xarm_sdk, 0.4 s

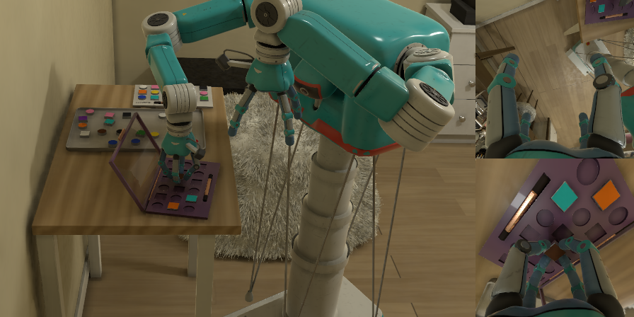R 420 -109 35, -1 0 -100, 77 -64 0, 23, tips 0 -18 123, 18 0 123, 0 19 123, -19 0 123. L 432 243 359, 0 0 -100, 0 -100 0, 126, tips 0 73 123, 73 0 123, 0 -73 123, -73 0 123. Base. Camera 1069 1075 911, -49 -70 -52, -84 54 6
right.set_servo_cartesian([419.8, -109.4, 35.4, -179.8, 0.5, 50.5])
right.set_gripper_position(155)
right.move_thumb(0.0, -17.8, 122.7)
right.move_index(17.9, 0.0, 122.9)
right.move_middle(0.0, 18.7, 123.0)
right.move_ring(-18.6, 0.0, 122.5)
left.set_servo_cartesian([432.0, 242.8, 358.8, -180.0, 0.1, 0.0])
left.set_gripper_position(850)
left.move_thumb(0.0, 72.7, 123.1)
left.move_index(72.8, 0.0, 123.1)
left.move_middle(0.0, -72.8, 123.1)
left.move_ring(-72.8, 0.0, 123.1)
base.move(0.0, 0.0, 0.0)

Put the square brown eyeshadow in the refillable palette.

right.set_servo_cartesian([431.1, -92.0, 22.1, -179.8, 0.1, 51.5])
right.set_gripper_position(57)
right.move_thumb(0.0, -15.0, 121.4)
right.move_index(14.4, 0.0, 121.5)
right.move_middle(0.0, 14.6, 121.1)
right.move_ring(-15.7, 0.0, 121.3)
left.set_servo_cartesian([431.8, 242.6, 359.0, -180.0, 0.1, 0.0])
